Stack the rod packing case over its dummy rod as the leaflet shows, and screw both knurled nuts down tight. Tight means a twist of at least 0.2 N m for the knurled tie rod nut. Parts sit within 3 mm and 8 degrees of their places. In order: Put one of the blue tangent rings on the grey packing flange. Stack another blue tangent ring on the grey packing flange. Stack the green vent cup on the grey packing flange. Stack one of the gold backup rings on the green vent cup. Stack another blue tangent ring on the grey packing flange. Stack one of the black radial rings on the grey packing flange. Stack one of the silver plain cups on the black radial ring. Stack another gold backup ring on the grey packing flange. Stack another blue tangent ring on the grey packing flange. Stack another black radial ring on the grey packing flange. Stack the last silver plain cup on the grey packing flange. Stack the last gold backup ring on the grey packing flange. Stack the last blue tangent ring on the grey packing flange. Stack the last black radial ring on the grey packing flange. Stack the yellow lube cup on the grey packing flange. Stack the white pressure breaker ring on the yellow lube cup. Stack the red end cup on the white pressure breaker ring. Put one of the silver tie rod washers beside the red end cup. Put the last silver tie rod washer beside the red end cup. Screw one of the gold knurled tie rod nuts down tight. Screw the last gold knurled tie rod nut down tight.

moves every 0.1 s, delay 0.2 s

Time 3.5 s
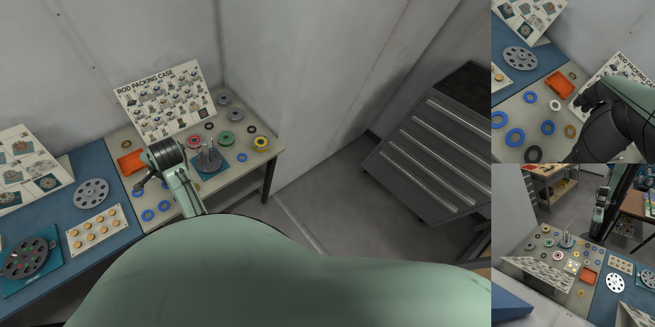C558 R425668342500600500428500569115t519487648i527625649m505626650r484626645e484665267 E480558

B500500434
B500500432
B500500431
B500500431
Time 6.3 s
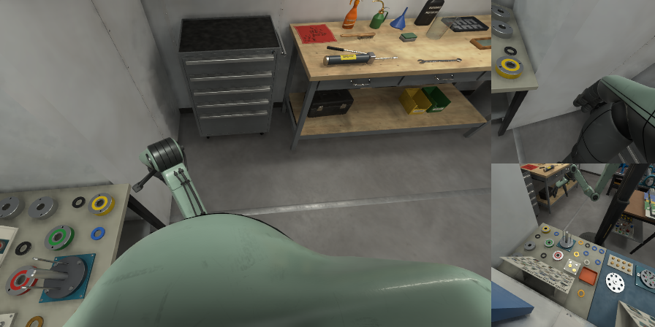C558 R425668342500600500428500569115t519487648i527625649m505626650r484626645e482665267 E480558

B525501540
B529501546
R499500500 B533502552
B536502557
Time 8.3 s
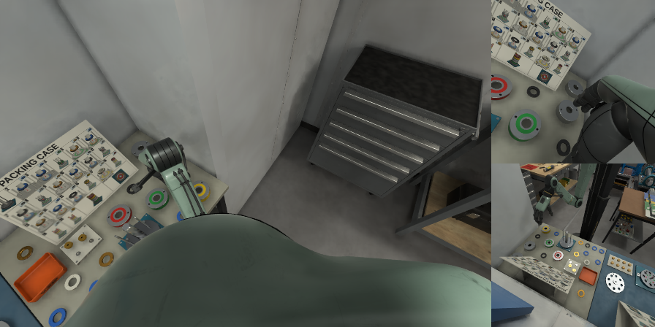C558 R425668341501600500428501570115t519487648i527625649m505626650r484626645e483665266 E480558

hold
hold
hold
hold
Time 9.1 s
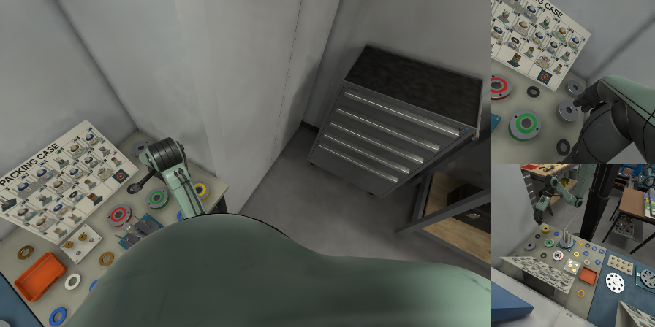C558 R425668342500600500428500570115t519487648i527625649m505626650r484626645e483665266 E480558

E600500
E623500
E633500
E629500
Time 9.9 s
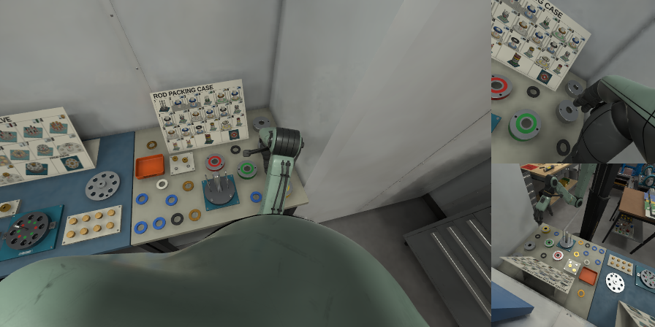C558 R532668361500600500505500600115t519487648i527625649m505626650r484626645e514665268 E528558

hold
hold
hold
hold
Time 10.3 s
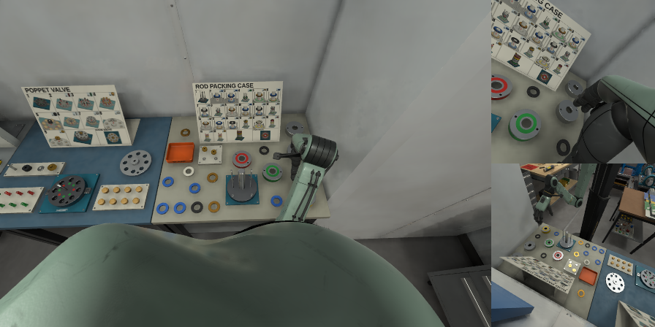C558 R545668357500600500515500599115t519487648i527625649m505626650r484626645e517665266 E534558

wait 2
Ri498500500m500485500r500494501
Ri495500500m500453488r500468498
Ri494500499m502434460r501430472
Ri495500499m503447443r503432442
Rm503475455r506463442
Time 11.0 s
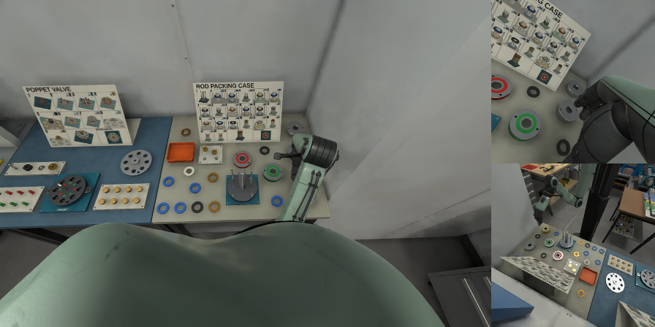C558 R545668357500600500515500599095t519487648i523625649m505577635r480587641e517665266 E534558

Rr503491467
Rm500499494r500498491
Rr500499494
hold
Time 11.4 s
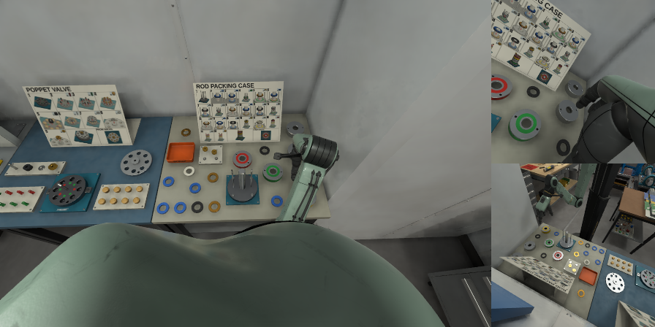C558 R545668357500600500515500599082t520487648i520625648m508552590r487548584e517665266 E534558

hold
hold
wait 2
R498506498500497500500t500501500i499496501
R496514495500494500500t500504501i499489502
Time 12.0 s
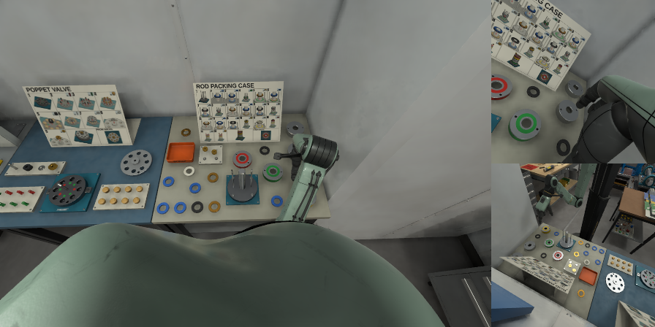C558 R545668357500600500515500599083t520487647i520625648m508552590r487548579e517665266 E534558

R494525491500490500500t500507501i500486502
R492534488500485500500t500509501i500487501
R490544484500480500500t500510500i500489500
R489552482501478500500t500510500i500489497
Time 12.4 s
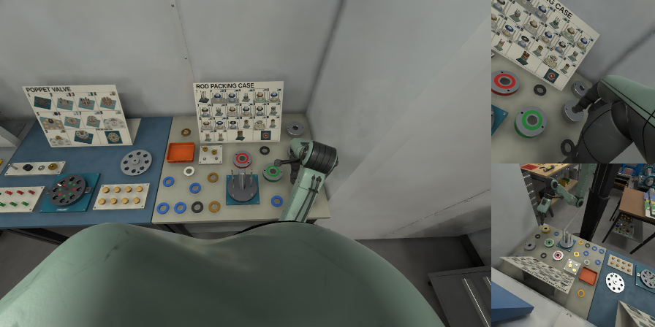C558 R543676354500600499503501600071t520493649i520612650m508552590r487548579e515666258 E534558

R488554481501477501500t500511500i500489491
R487552481500477501500t500510500i500494493
R489546483500480500500t500510495i501496492
R491538486500483500500t501511487i501497493
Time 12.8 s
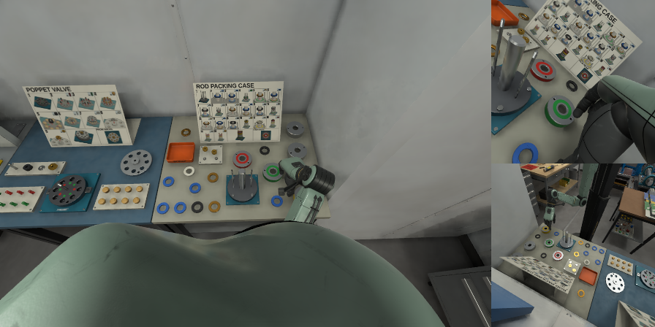C558 R538696347500600500473500596052t520504649i520598646m508552590r487548579e511668250 E534558

R494527491500488500500t501508494i500497499
R496518494500493500500t500510503i501490496m500500497r500501498
R497509497500496500500t499498501i500500498m500501500r500501500
R499502499t500501494i500502500m500500501r500500501
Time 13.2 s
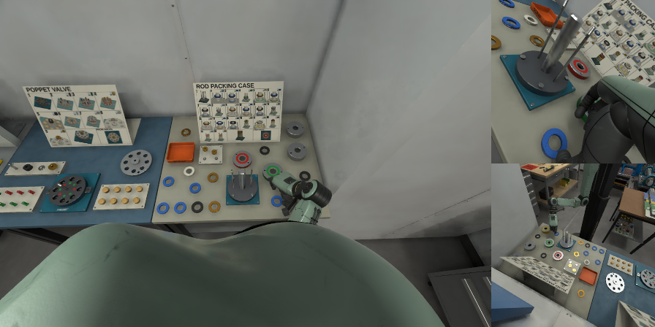C558 R534714341500600500448500586035t521518641i520593639m508552590r487548579e508668246 E534558

Rt500505495i500499501m500500499r500500499
Rt500513496i501489498m500500496r500500496
R500501500t500498496i500502498m500500501r500500501
R500504500t500496499i500503500m500500501r500500501e500504500
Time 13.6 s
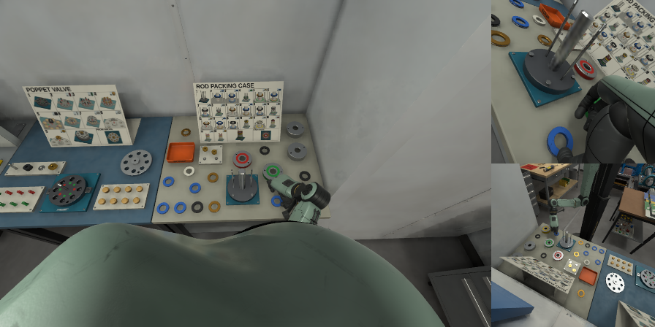C558 R534715341500600500446500584032t521521638i521591638m508552589r487548579e509668246 E534558

R500509500t500491498i499508501m500500503r500500503e500510500
R500511500t500496499e500512500
R500507500e500508500
Ri500501500
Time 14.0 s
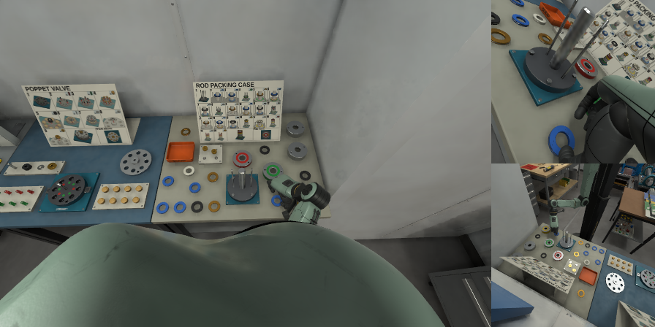C558 R534715341500600500446500584031t521521637i521591636m508553589r487549579e508668246 E534558

hold
hold
hold
R500506500
R500513500
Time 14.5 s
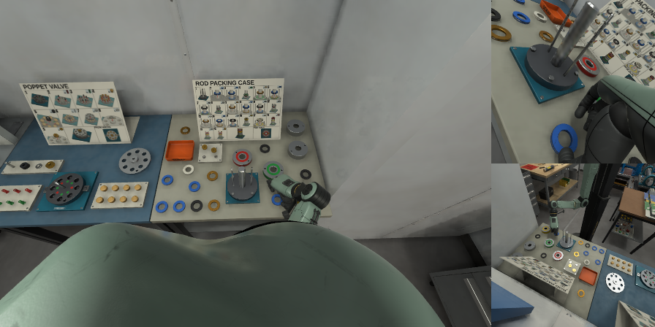C558 R534715341500600500446500584035t521519635i521593636m508553590r487549580e509668246 E534558

R500516499
R500515500
R500511500
R500507500
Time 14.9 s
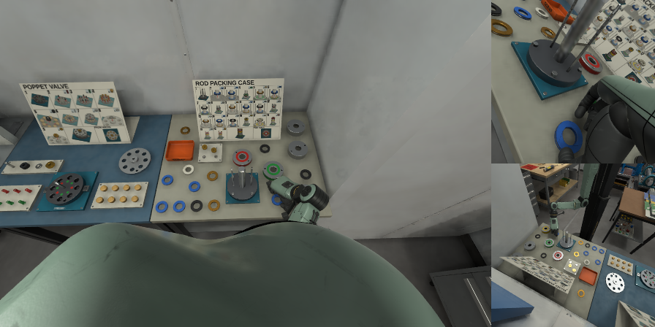C558 R534720340500600500446500584035t521519635i521593636m508553590r487549580e508668245 E534558

R501505499
Rt500502497i500499497
R500505500t501505494i501495494
Ri501495495
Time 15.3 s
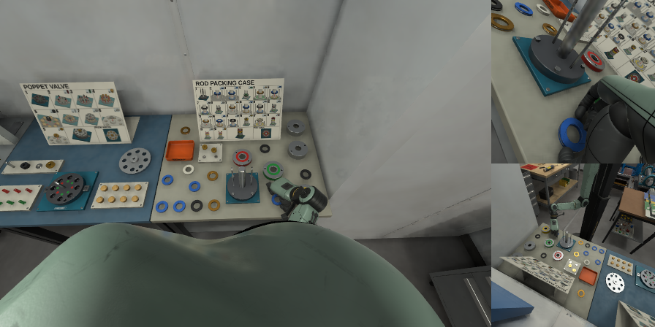C558 R534722341500600500446500584035t521519634i521593636m508553590r487549580e508668246 E534558

Rt501504497i501495498
Rt499500502i500498500
Rt500506502i501493499m500500497r500500497
Rt500512499i502487496m500499496r500500496
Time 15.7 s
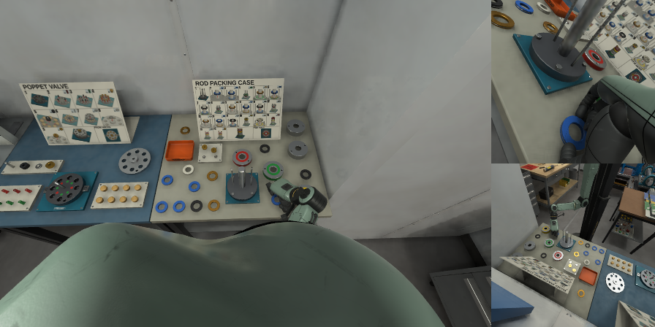C558 R534723340500600500446500584028t522523629i522589631m508553590r487549580e508668245 E534558

Rt501515497i502487496
R500500500t501515495i502485494m500500496r500500497
R500497500t502515493m500500496r500500497
R500493500m500500496r500500497
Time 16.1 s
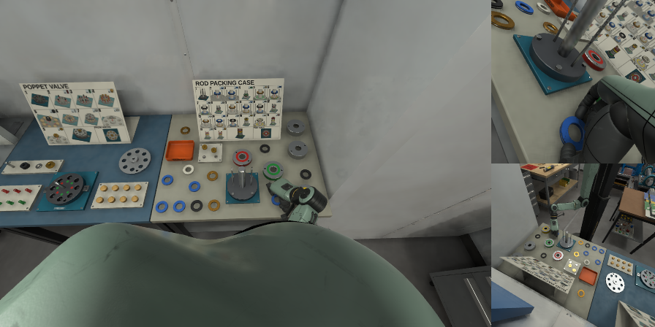C558 R534723340500600500446500584027t521524631i522588631m508552586r487549576e508668245 E534558

R500488500m500500496r500500497
R500485500m500500496r500501497
R500484500
R500485500m500501497r500501497
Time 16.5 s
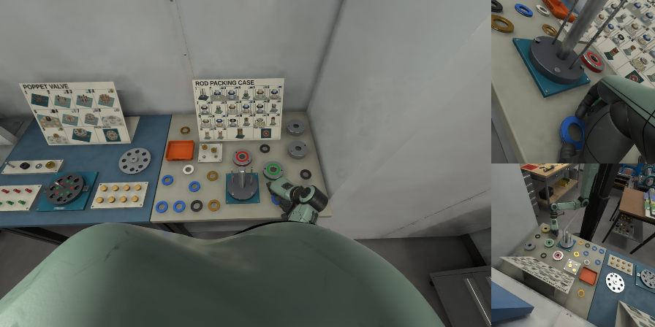C558 R534719340500600500446500584027t522524630i522588631m508552580r487549572e508668245 E534558

R500491500
R500497500
Rt500515495m500501498r499501498
hold
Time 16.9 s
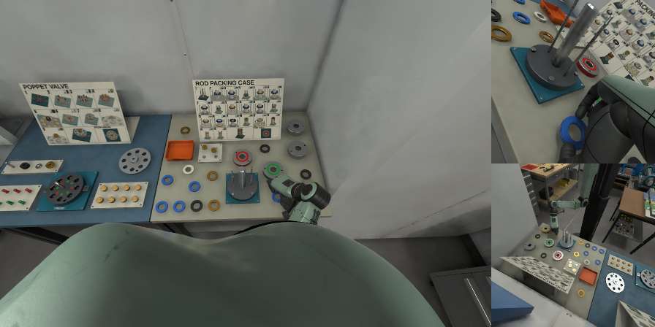C558 R534714340500600500446500584028t523524630i522588631m508553577r487550569e508668245 E534558

R500499500
R498493500
R496485500501500499500
R493473501502500497500
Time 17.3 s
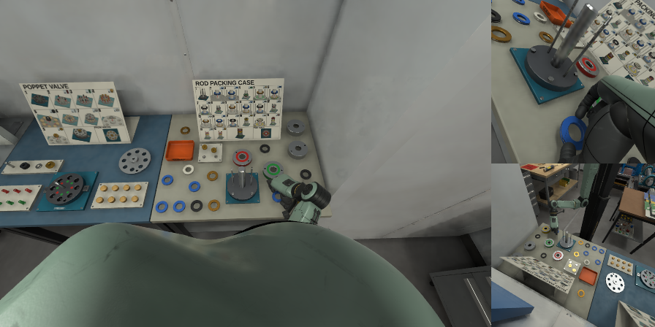C558 R533713340500600500446500584028t522524630i522588631m508554575r486551567e508668245 E534558

R490461503503500496500
R486452505504500495500
R482447506504500494500
R478447508504500494500
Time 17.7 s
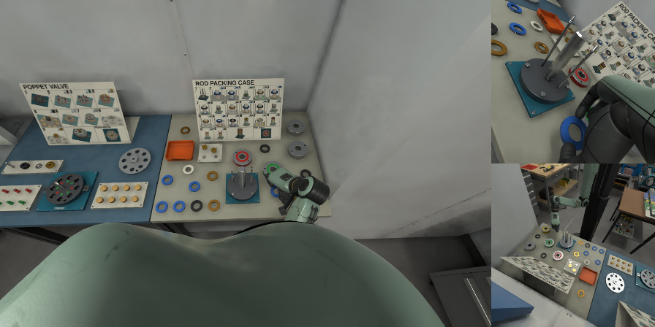C558 R530700341505600504446500584028t522524630i522588631m508554575r486551567e508668245 E534558

R473451511504500495500
R466462513504500495500
R460473514504500495500
R457488515503500495500
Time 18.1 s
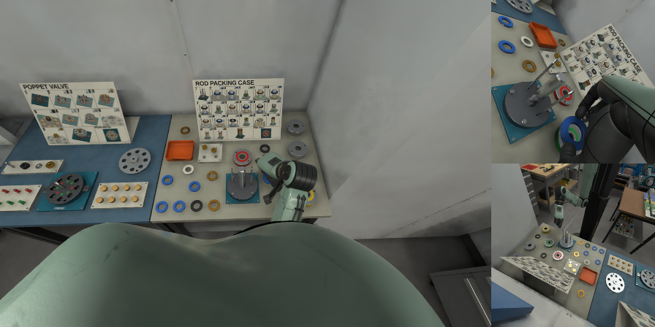C558 R518676346516598511447499585028t522524630i522588631m508554575r486551567e509668249 E534558

R456501515503499496500
R462509513504499497500
R472514510503500497500
R484513506502500499500
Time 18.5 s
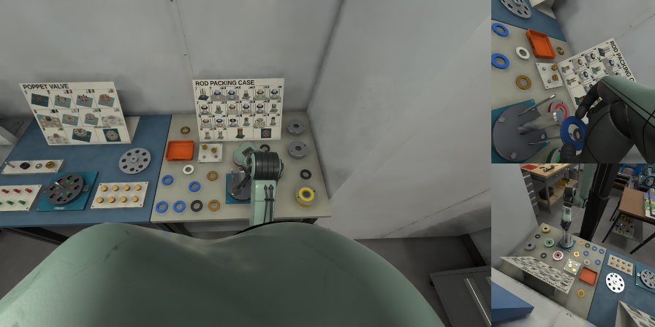C558 R501673352522596515447499585028t522524630i522588631m508554575r486551567e508668251 E534558

R493509503
R498505501
hold
hold
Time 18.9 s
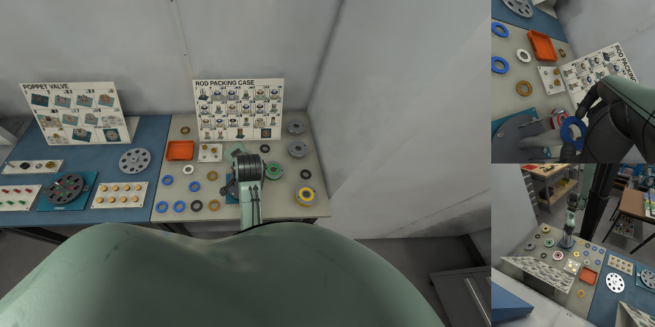C558 R495678355524596517447498585028t522524630i522588631m508554575r486551567e506668249 E534558

hold
R500505499
R500509499500499500500
R502508501499499502500
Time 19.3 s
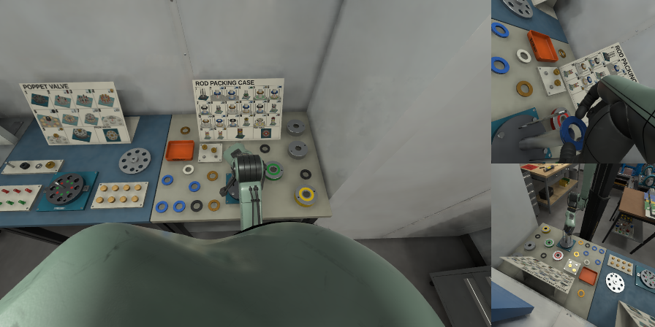C558 R495678355524596517447498585028t522524630i522588631m508554575r486551567e507668249 E534558

R505504503497500505500
R505502503494500510500
R504503503492500514500
R504504502490500516500
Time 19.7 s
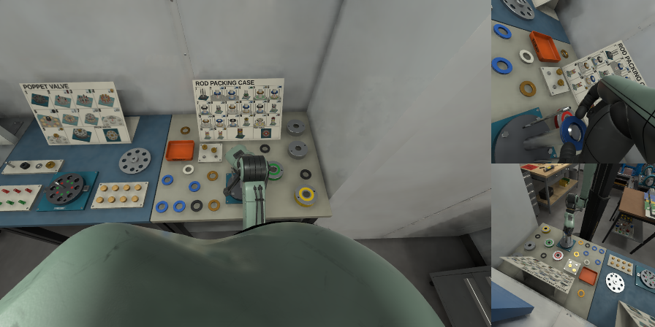C558 R496682355516598513446498584028t523524630i522588631m508554575r486551567e507668250 E534558

R503505501490500516500
R501507501493501510500
R500507500
hold
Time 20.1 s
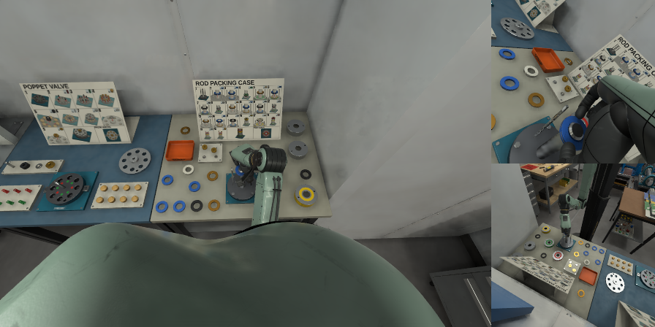C558 R495684355495600500447498585028t523524630i522588631m508554575r486551567e509667256 E534558

hold
R500501500
hold
hold
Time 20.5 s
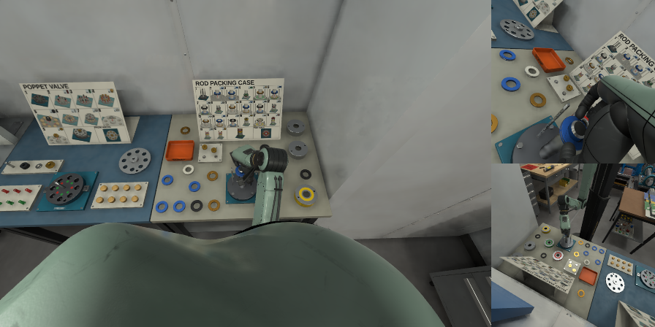C558 R495685355495600499447498585028t523524630i522588631m508554575r486551567e509667256 E534558

hold
R500501500498500503500
R500502501496500507500
R501506501493500511500
R502510501491500515500
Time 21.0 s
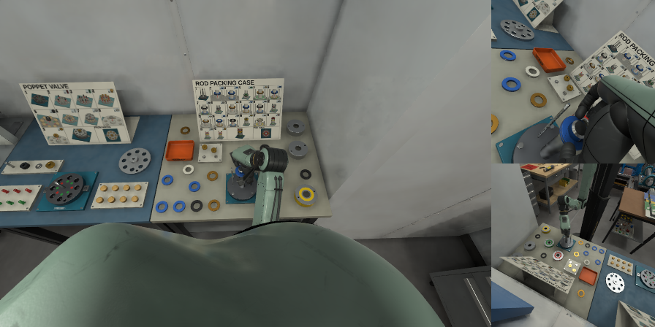C558 R495686355492600497447498585028t522524630i522588631m508554575r486551567e509667257 E534558

R502515502489500518500
R502519502488500519500
R502525501488500519500
R502528502489500518500
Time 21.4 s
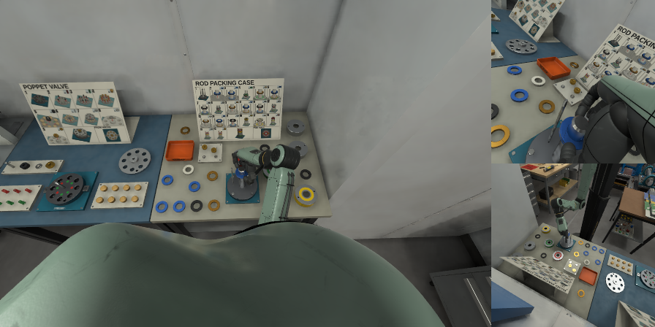C558 R495689355472595485447498585028t523524630i522587631m508554574r486551567e511666262 E534558

R501531501491500514500
R501532499494501510500
R500532499497501505500
R499530500
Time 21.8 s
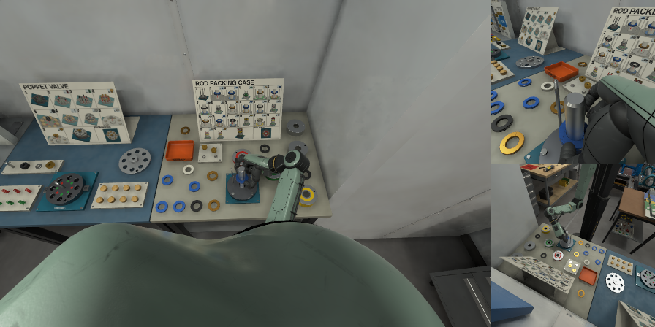C558 R494702354447579469447498585028t522524630i522588631m508554575r486551567e516665268 E534558

R499522499500500500500
R499513499
R499506500
hold
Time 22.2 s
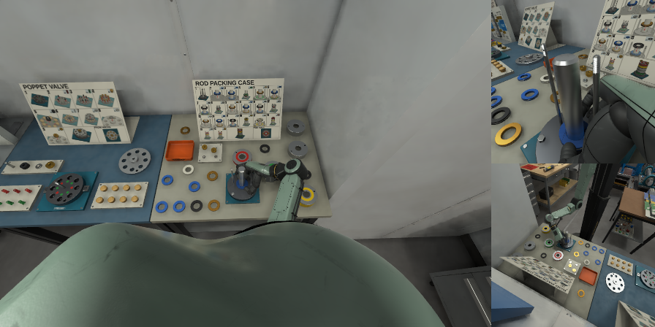C558 R494713354444576467448498585028t522524630i522588631m508554575r486551567e516664269 E534558

hold
Rt500512496i502489496r500501500
Rt500504499i501496499
Rt500499500i500501500r500499500
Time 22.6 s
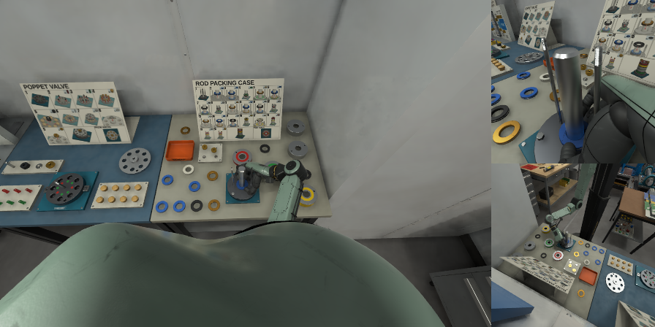C558 R494714355445577468448498585028t522524630i522588631m508554575r486551567e516664269 E534558

Rr500499500
Rt500498500
Ri500502500
Rt499496503i499504503
